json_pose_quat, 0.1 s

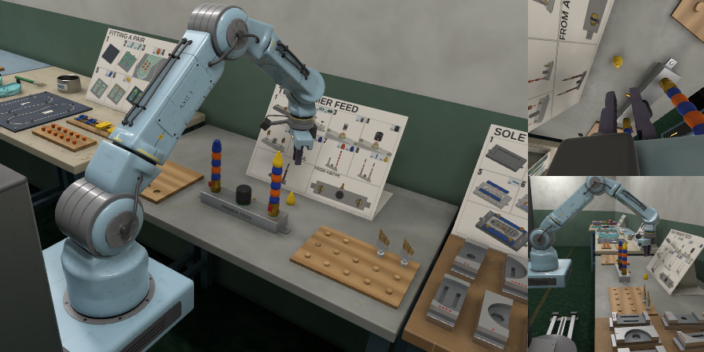R 634 -80 149, 0 0 -100, -77 -64 0, 18. Base. Camera -342 -562 662, 76 45 -47, 54 -84 7
{"arm": {"position": [0.634, -0.080, 0.149], "rotation": [0.001, 0.905, -0.425, 0.000], "gripper": 0.018}, "base": [0.000, 0.000, 0.000]}

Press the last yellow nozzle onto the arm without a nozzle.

{"arm": {"position": [0.633, -0.080, 0.111], "rotation": [0.001, 0.905, -0.425, 0.001]}}
